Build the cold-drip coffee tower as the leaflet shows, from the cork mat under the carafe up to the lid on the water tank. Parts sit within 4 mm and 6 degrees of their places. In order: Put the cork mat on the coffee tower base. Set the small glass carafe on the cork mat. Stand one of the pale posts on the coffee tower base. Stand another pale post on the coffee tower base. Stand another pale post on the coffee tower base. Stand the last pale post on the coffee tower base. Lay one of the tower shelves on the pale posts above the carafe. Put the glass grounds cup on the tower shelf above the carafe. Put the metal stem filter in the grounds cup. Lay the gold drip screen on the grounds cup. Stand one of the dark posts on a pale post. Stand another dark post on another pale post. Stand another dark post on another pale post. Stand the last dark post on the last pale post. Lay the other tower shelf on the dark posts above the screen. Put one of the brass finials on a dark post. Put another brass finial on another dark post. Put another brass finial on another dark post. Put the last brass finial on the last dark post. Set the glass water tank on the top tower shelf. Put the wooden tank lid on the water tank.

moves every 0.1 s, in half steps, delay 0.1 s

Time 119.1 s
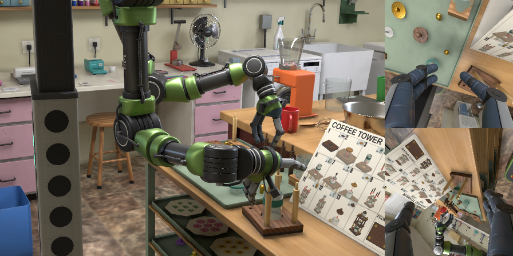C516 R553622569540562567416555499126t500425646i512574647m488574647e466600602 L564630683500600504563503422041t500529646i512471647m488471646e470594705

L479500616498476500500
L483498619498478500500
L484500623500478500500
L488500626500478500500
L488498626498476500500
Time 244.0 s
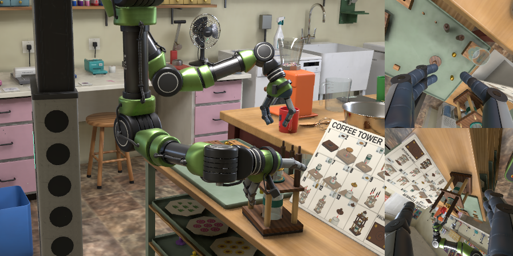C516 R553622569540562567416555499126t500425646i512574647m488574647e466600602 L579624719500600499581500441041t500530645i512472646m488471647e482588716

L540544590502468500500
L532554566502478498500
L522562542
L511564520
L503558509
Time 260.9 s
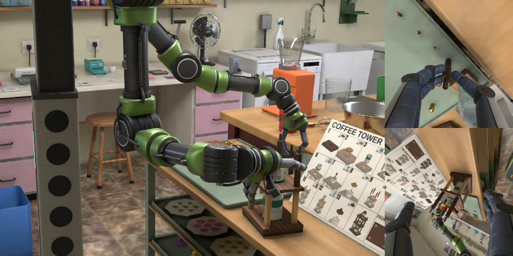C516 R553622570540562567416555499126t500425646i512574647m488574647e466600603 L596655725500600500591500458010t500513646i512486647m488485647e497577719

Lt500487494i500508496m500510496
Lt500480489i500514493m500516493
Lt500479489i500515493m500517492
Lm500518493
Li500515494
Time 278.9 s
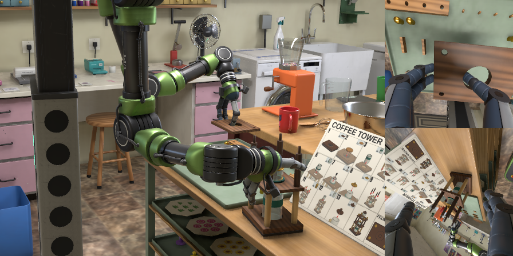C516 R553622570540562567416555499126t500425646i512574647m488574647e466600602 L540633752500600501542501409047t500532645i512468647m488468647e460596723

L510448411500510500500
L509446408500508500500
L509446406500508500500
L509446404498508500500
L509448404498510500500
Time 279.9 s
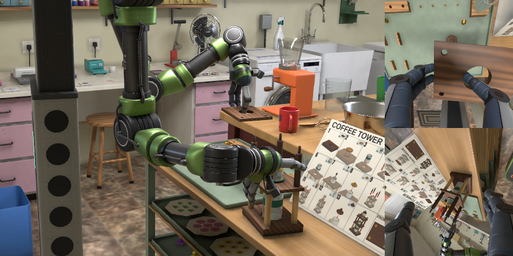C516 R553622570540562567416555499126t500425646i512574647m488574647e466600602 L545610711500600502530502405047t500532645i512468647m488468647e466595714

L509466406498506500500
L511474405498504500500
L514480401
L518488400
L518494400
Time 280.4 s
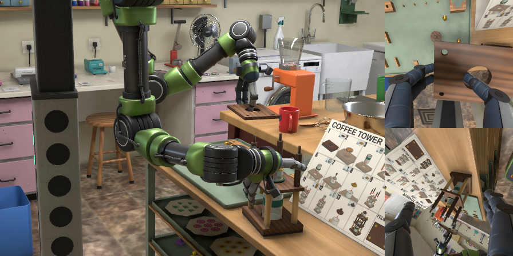C516 R553622570540562567416555499126t500425646i512574647m488574647e466600602 L549604690499600502526502403047t500532645i512468647m488468647e472593708

L518500400
L518504400
L518504400
L520500400
L517500406
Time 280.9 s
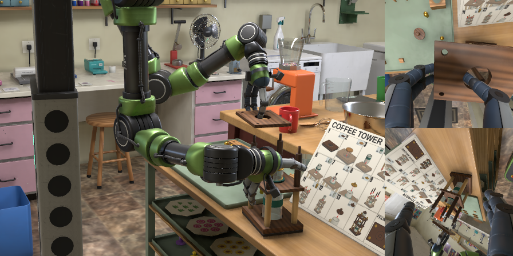C516 R553622569540562567416555499126t500425646i512574647m488574647e466600602 L553604668499600502526502403047t500532645i512468647m488468647e476590700

L516500413
L514504429
L509504445
L507510457
L504512462
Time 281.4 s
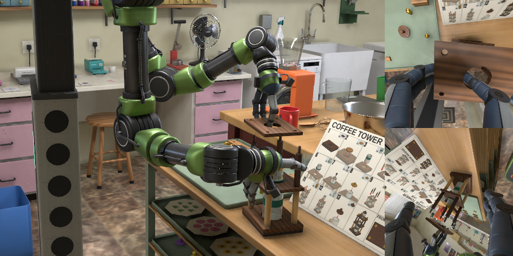C516 R553622569540562567416555499126t500425646i512574647m488574647e466600603 L557605649499600502526502403047t500532645i512468647m488468647e481587692

L505512470
L504510476
L502506486
hold
hold
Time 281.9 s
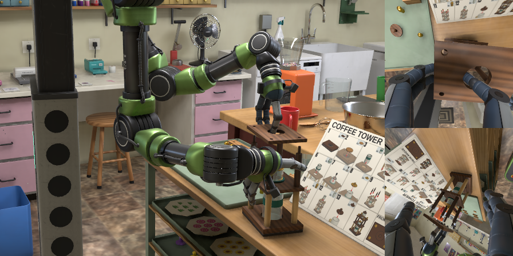C516 R553622569540562567416555499126t500425646i512574647m488574647e466600603 L559608643499600501526502403047t500532645i512468647m488468647e482586690

hold
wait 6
L498500502498500498500
L498504500
L498506500
L498506502
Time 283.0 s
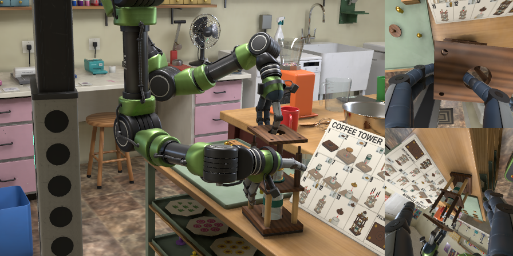C516 R553622569540562567416555499126t500425646i512574647m488574647e466600603 L559608642500600501526501403047t500532645i512468647m488468647e482586690

L498506502
L498506502
L498506502
L496504501
hold
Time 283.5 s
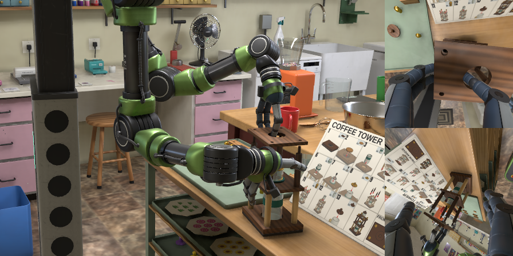C516 R553622569540562567416555499126t500425646i512574647m488574647e466600603 L559610642500600501526501403047t500532645i512468647m488468647e481586690

hold
L498498502
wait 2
L498500502
L498504502
L498508502
L498508502500502500500
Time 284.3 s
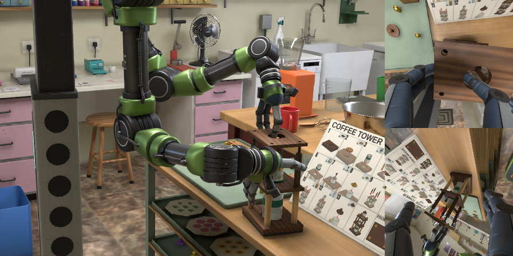C516 R553622569540562567416555499126t500425646i512574647m488574647e466600603 L559611642500600501526501403047t500532645i512468647m488468647e481587690

L498508502
L498508502
L498508502
L498506502
hold
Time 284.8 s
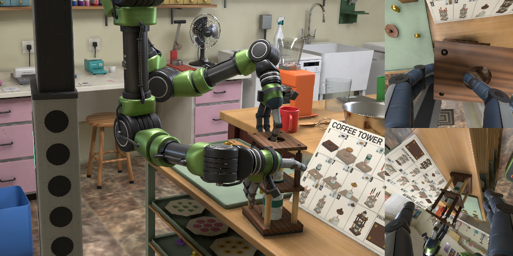C516 R553622569540562567416555499126t500425646i512574647m488574647e466600603 L559614642500600501525501403047t500532645i512468647m488468647e480587690

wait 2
L498502502
L498506502
L498508502
L498508502
L496508501
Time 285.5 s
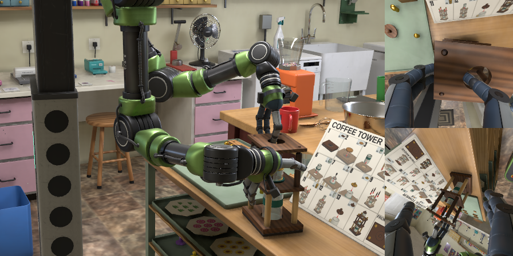C516 R553622569540562567416555499126t500425646i512574647m488574647e466600603 L559615642500600501525501403047t500532645i512468647m488468647e480587690

L496510501
L496508501
L498508500498500498500
hold
hold
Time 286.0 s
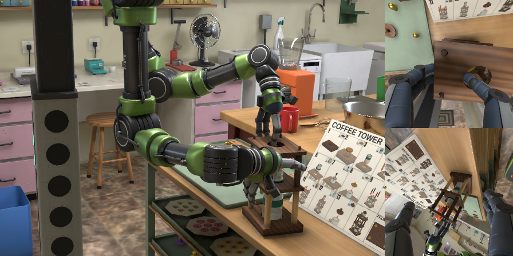C516 R553622569540562567416555499126t500425646i512574647m488574647e466600603 L559617642500600501525501403047t500532645i512468647m488468647e479588691

hold
Lt500482496i500516496m500516496
Lt500494499i500506499m500506499
Lt500501500i500499500m500499500
Lt500502500i500498500m500498500
Lt500503500i500497500m500497500
Lt500504500i500496500m500496500
Lt500509500i500491500m500492500
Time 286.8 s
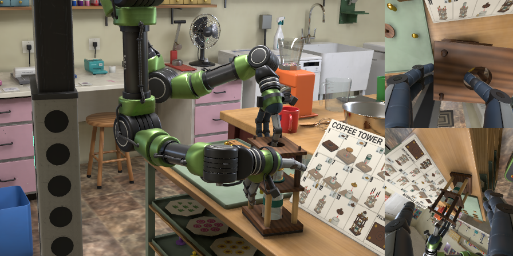C516 R553622569540562567416555499126t500425646i512574647m488574647e466600603 L559618642500600500525500403053t500536645i512465647m488465646e479588691

Lt500507500i500493500
hold
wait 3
L498496502
L498492502
L498486502
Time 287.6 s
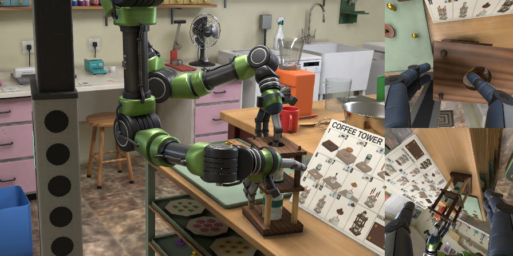C516 R553622569540562567416555499126t500425646i512574647m488574647e466600603 L559618642500600500525500403068t500543645i512458647m488458646e479588691

L498476502
L496466501
L496456499
L498452500
L498458500
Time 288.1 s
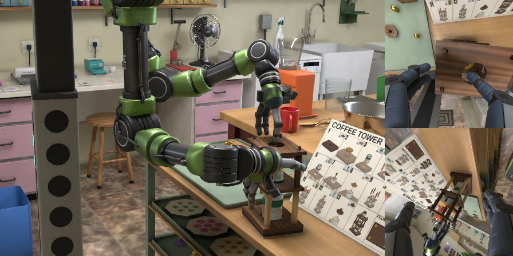C516 R553622569540562567416555499126t500425646i512574647m488574647e466600603 L559612642501600500525500403068t500543645i512458647m488458646e480587690

L498468502
hold
hold
hold
L498498502
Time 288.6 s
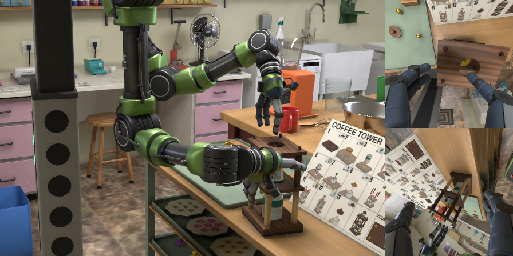C516 R553622569540562567416555499126t500425646i512574647m488574647e466600603 L559606642501600500525500403068t500543645i512458647m488458646e482586689

hold
Lt500495500i500504500m500504500
L496496510t500488500i500512500m500512500
L495496521t500488500i500512500m500512500
L491494543t500489500i500512500m500512500
L490494563t500495499i500504499m500504499
L486496587t500498500i500503500m500502500
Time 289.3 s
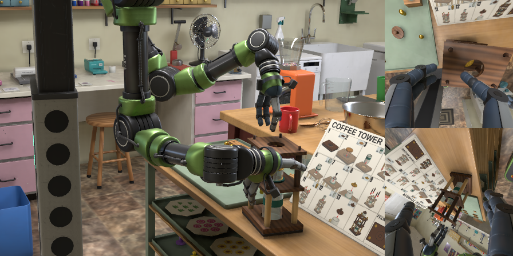C516 R553622569540562567416555499126t500425646i512574647m488574647e466600603 L559606646501600500525500403041t500529645i512471647m488471647e481586691

L488502601t500496499i500504499m500504499
L494528602502492502500t500488497i500510498m500510498
L505556592502484502500t500499500i500501500m500501500
L512582575500478502500t500494499i500505499m500505499
L516594563500476500500t500505502i500497501m500497501
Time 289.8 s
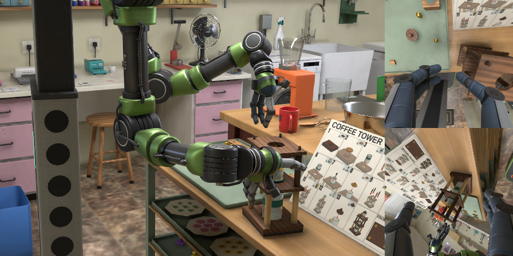C516 R553622570540562567416555499126t500425646i512574647m488574647e466600603 L558611667500600500531500405029t500523644i512477645m488477645e477590699

L517602557500476498500i500497501
L520604554500474498500
L518602554500474498500m500498501
L514598549500474498500
L510586540500480498500
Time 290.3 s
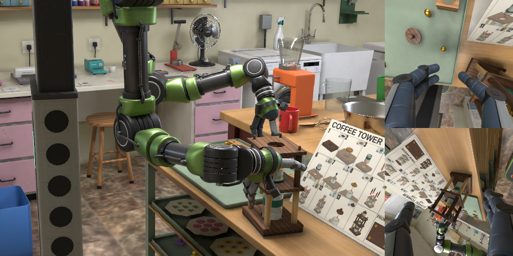C516 R553622569540562567416555499126t500425646i512574647m488574647e466600602 L563634679499600500548500412035t500526645i512474646m488474646e471593704

L507574532500486498500
L503564521
L500562514
L501560508
L501558506
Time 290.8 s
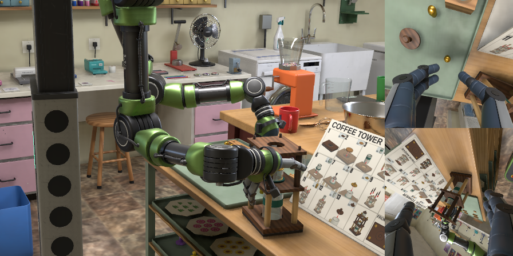C516 R553622569540562567416555499126t500425646i512574647m488574647e466600602 L564650684500600500555500416035t500526645i512474646m488474647e469594706

L499554504
L497550504
L497542504
L497532504
hold
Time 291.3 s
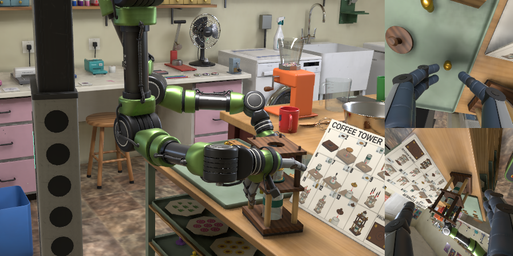C516 R553622569540562567416555499126t500425646i512574647m488574647e466600602 L564661685500600500555500416035t500526645i512474646m488474647e469594706

L498506502
hold
hold
L500504500
L500510500
L500518500
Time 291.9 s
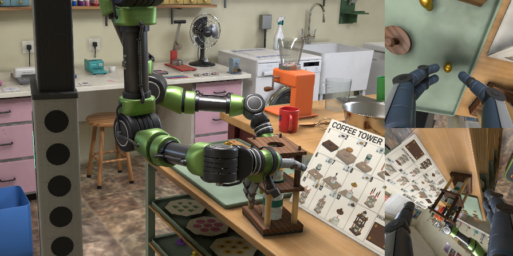C516 R553622569540562567416555499126t500425646i512574647m488574647e466600602 L564663685500600500555500416035t500526645i512474646m488474647e470594706

L498524500
L496528499
L496528501
L498526502
L497522504
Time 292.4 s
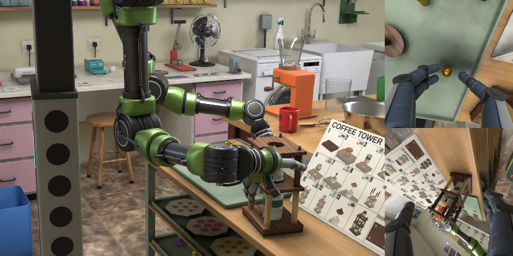C516 R553622569540562567416555499126t500425646i512574647m488574647e466600602 L565668685500600500555500416035t500526645i512474646m488474647e471593706

L500514502
L498506502
hold
hold
Lt500496500i500504500m500505500
hold
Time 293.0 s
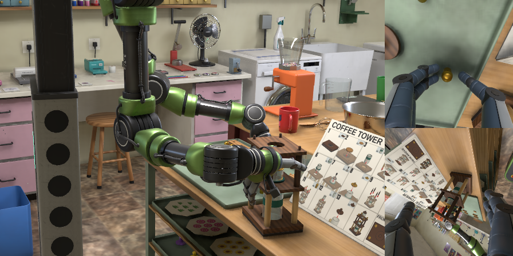C516 R553622569540562567416555499126t500425646i512574647m488574647e466600602 L565671685500600500555500416035t500526645i512474646m488474647e472593706

Lt500496500i500504500m500505500
Lt500496500i500504500m500505500
Lt500496500i500504500m500505500
Lt500496500i500504500m500505500
Lt500496500i500504500m500505500
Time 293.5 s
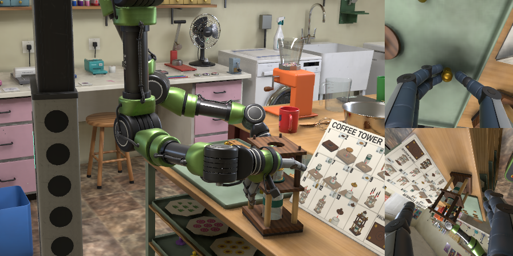C516 R553622569540562567416555499126t500425646i512574647m488574647e466600602 L565672685500600500555500416021t500520645i512481646m488482647e472593706

Lt500496500i500504500m500506500
Lt500496500i500504500m500506499
Lt500501500i500504500m500501499
Li500504500
Li500505500
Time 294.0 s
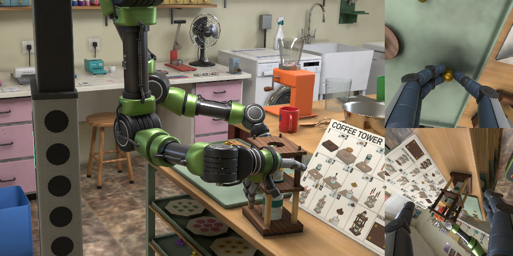C516 R553622569540562567416555499126t500425646i512574647m488574647e466600602 L565671685500600500555500416015t500517646i512486646m488485647e472593706

Li500505500
Lt500495498i500502499m500503499
Lt500490497i500504498m500506498
Lt500491497i500503498
L498496502i500505498m500507498
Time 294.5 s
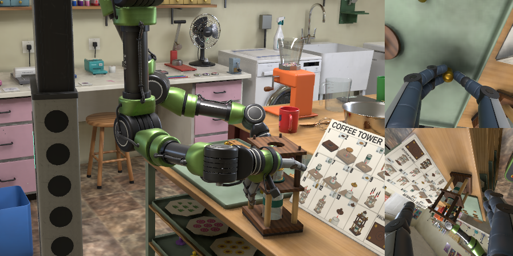C516 R553622569540562567416555499126t500425646i512574647m488574647e466600602 L565672685500600500555500416011t500516645i512489646m488486646e472593706

L496490501t500493498i500506498m500508498
L496480501
L496468501
L496454501
L498438500
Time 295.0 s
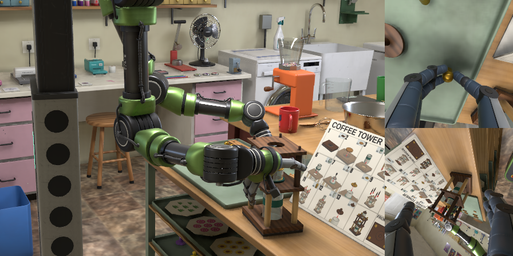C516 R553622569540562567416555499126t500425646i512574647m488574647e466600602 L564668685500600500555500416011t500515645i512489646m488487647e471593706

L497420495
L496402489500502502500
L494390485500504502500
L497384481500506500500t500492497i500506497m500508497
L495384481500506500500t500490496i500507497m500509496
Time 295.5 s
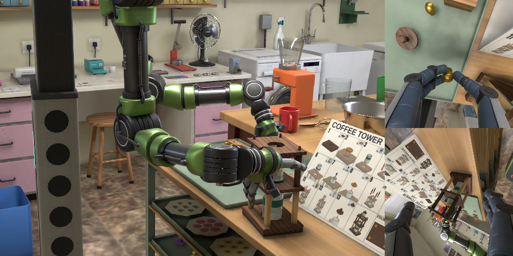C516 R553622569540562567416555499126t500425646i512574647m488574647e466600602 L564649683500600500554500416011t500515645i512489646m488487647e468594706

L492382485t500489496i500508497m500510496
L492380485500504502500i500508497
L495382481500506502500
L499388467m500510496
L501398454
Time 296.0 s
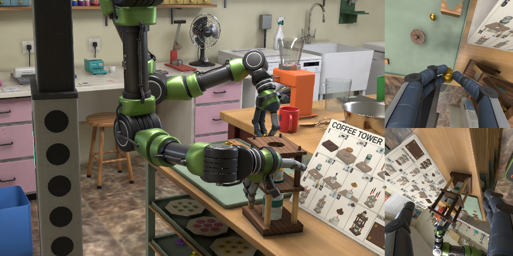C516 R553622569540562567416555499126t500425646i512574647m488574647e466600602 L563623679500600500550500414010t500515645i512489646m488487646e472593704

L504410436500502500500t500492497i500506497m500509496
L507424420t500494498i500505498m500507497
L509436404
L513446393
L520458388500502500500
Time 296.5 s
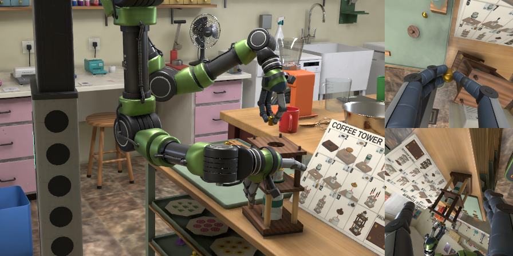C516 R553622569540562567416555499126t500425646i512574647m488574647e466600602 L565606662500600500549500413010t500515645i512489646m488487646e480588698

L525472386498504500500
L529484385498506500500
L531490383498506500500t500492497i500506498m500508497
L532492390500506500500t500491496i500507497m500509496
L529494399500506498500t500490496i500508497m500510496
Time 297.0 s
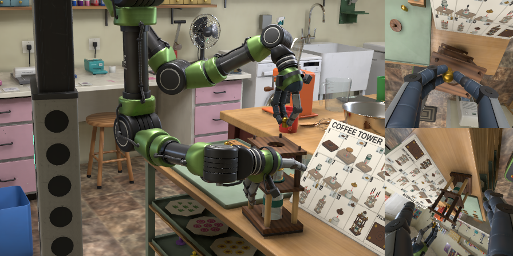C516 R553622569540562567416555499126t500425646i512574647m488574647e466600603 L571601640499600500547500412010t500515645i512489646m488487646e490580686

L522498414498506498500
L517504432
L512510451498504500500
L507516469
L503520480
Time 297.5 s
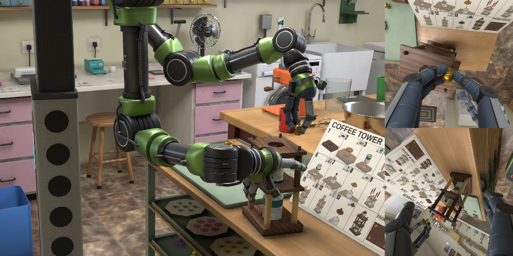C516 R553622569540562567416555499126t500425646i512574647m488574647e466600603 L576602620499600500543501410009t500515644i512490646m488487646e496571676

L498520488t500494498i500505498m500508497
L497514493
L496508497
hold
hold
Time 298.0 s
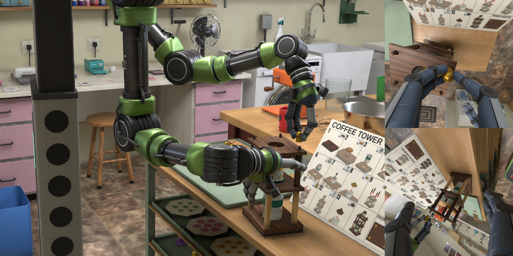C516 R553622569540562567416555499126t500425646i512574647m488574647e466600603 L577606618499600500543500410010t500515645i512490646m488487646e496570675

L498498502500500498500
hold
hold
L498500502
L498504502
L498508502
